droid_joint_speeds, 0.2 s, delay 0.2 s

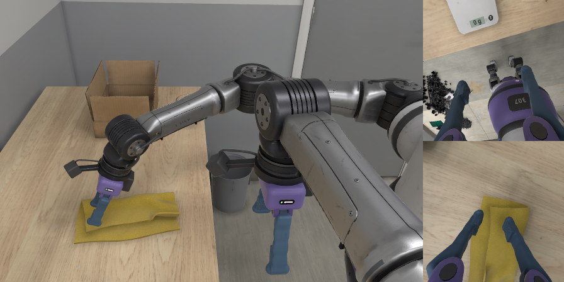R joints 91 19 -96 54 -100 65 -146, 726 -174 947, 41 3 -91, 8 -100 1, 40. L joints 116 25 -89 102 -65 96 -101, 405 71 1129, 0 0 -100, 0 -100 0, 100. Torso joints 224. Camera 528 441 1543, -7 -83 -56, -100 6 3

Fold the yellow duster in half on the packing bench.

[0.00, -0.01, 0.00, -0.02, 0.00, 0.00, -0.01, 0.60, 0.00, 0.00, 0.00, 0.00, 0.00, 0.00, -0.01, 0.00, 0.000]
